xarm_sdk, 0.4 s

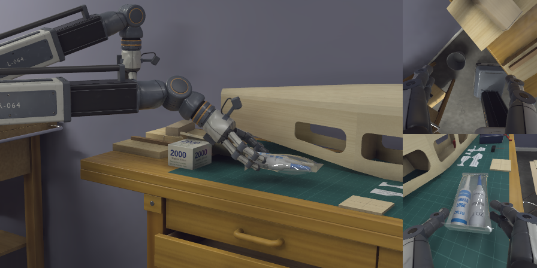R 779 -146 54, 76 -34 -56, -43 -90 -4, 73, tips 0 -46 145, 12 44 147, -12 42 147. L 531 346 109, 0 0 -100, 0 -100 0, 126, tips 0 75 145, 12 -74 147, -12 -74 147. Camera 342 -1591 428, 20 96 -21, 98 -20 2
right.set_servo_cartesian([778.9, -146.3, 54.3, -176.3, -55.9, -28.6])
right.set_gripper_position(489)
right.move_thumb(0.0, -46.4, 145.3)
right.move_index(11.5, 44.0, 146.6)
right.move_middle(-11.5, 42.5, 146.6)
left.set_servo_cartesian([531.3, 345.7, 109.3, 180.0, 0.1, 0.0])
left.set_gripper_position(850)
left.move_thumb(0.0, 75.2, 145.4)
left.move_index(11.5, -74.1, 146.5)
left.move_middle(-11.5, -74.1, 146.5)

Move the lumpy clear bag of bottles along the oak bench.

right.set_servo_cartesian([711.8, -129.4, 40.2, -176.5, -56.0, -28.0])
right.set_gripper_position(391)
right.move_thumb(0.0, -31.2, 144.5)
right.move_index(11.5, 27.6, 144.6)
right.move_middle(-11.5, 26.0, 144.5)
left.set_servo_cartesian([531.4, 345.7, 109.2, 180.0, 0.0, 0.0])
